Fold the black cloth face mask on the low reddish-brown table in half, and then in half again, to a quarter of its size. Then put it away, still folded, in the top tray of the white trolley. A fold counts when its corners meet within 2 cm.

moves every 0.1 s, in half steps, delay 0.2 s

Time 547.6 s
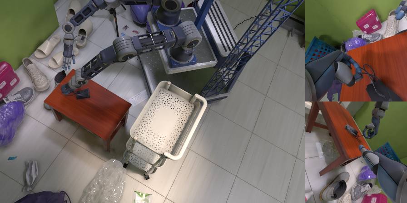C564 R421866482501599489492490401027t547587562i522622580m504631584r486619585e483784546 L426862422508600501598492519000t515469590i516458592m505462554r492464548e505755435

hold
Rr500499500 L498502500
Rr500502497 L495508497
L491514496
L489516495
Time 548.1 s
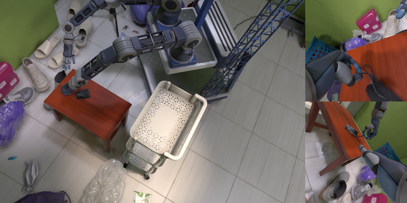C564 R421866482501599489492490401027t547587562i522622580m504631584r486618587e483784546 L426863421508600501598492519000t515469590i516458592m505462554r492464548e505757435

L491516496500500502500
L493516494
L493516496
L494516499
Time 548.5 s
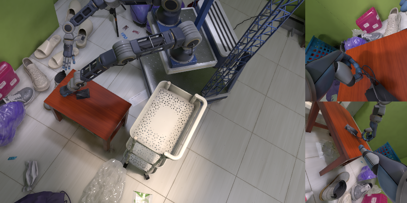C564 R421866482501599489492490401027t547587562i522622580m504631584r486619586e483784546 L423867420507600501598493519000t515469590i516458592m505462554r492464548e505763435

L494512499
L496508499
hold
L500500500
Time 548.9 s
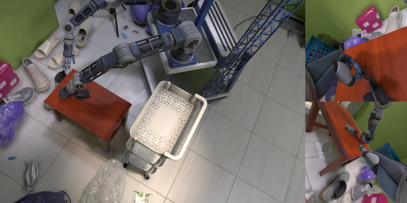C564 R421866482501599489492490401027t547587562i522622580m504631584r486619585e483784546 L422870420507600501598493519000t515469590i516458592m505462554r492464548e505769435

hold
hold
L501498496500498500500
L501498494500496500500
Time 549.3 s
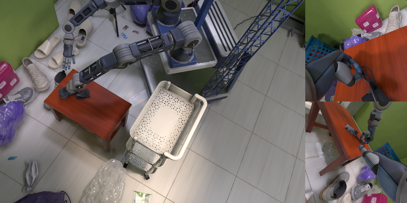C564 R421866482501599489492490401027t547587562i522622580m504631584r486619585e483784546 L422870420507600501598493519000t515469590i516458592m505462554r492464548e505769435

L502500492502494500500
L502500490502492500500
L502502492500492500500
L501500496
